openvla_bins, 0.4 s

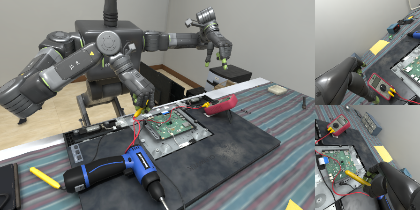R -54 11 599, -8 85 53, 92 27 -29, 9, tips 15 33 124, 24 57 125, 6 57 125, -10 43 56, -22 42 51. L 244 -164 733, 2 95 31, -41 -28 87, 69, tips 15 12 123, 15 -101 125, 6 -43 74, -10 -40 66, -21 -39 60. Camera 477, 8 -85 -53

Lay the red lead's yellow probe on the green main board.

149 127 137 126 146 138 0 128 128 128 128 128 128 128 128 128 128 128 128 128 128 128 128 128 128 128 128 128 185 128 128 128 128 128 128 128 128 128 128 128 128 128 128 128
